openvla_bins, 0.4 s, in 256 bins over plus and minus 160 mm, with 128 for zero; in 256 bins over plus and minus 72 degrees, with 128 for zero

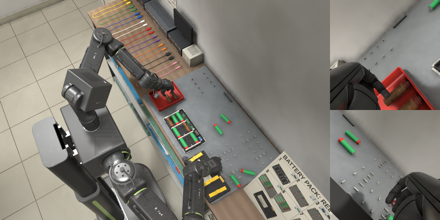R 213 258 1314, 16 47 87, 81 -57 16, 16, tips 13 19 91, 14 59 91, 5 37 62, -9 34 56, -18 33 50. L 17 -88 1574, 7 52 85, -87 45 -20, 12, tips 13 -22 104, 13 -57 105, 5 -37 62, -8 -34 55, -18 -33 50. Base. Camera 1370, -7 -52 -85

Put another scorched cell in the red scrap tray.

128 128 128 128 128 128 50 128 128 128 128 128 128 128 128 128 128 128 128 128 128 128 128 128 128 128 128 128 134 127 149 129 127 107 128 128 128 128 128 128 128 128 128 128 128 128 128
